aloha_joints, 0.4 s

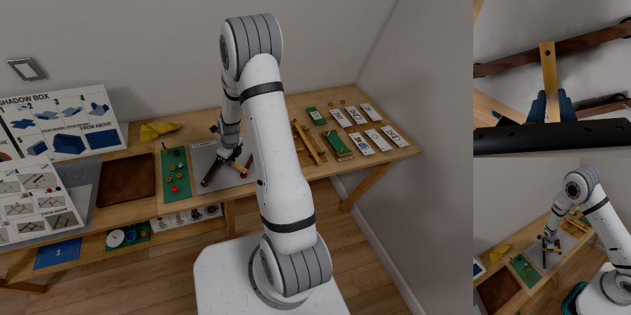R joints -3 42 117 0 20 -37, 521 28 62, 0 0 -100, 65 -76 0, 19. Torso joints 580. Base. Head -14 53. Camera -4 132 803, 58 -14 -80, -24 -97 0
[-0.059, 0.741, 2.048, 0.003, 0.350, -0.653, 0.17, 0.580, 0.000, 0.000, 0.000, -0.243, 0.925]

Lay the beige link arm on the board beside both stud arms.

[-0.057, 0.751, 2.046, 0.003, 0.342, -0.656, 0.00, 0.580, 0.000, 0.000, 0.000, -0.243, 0.925]
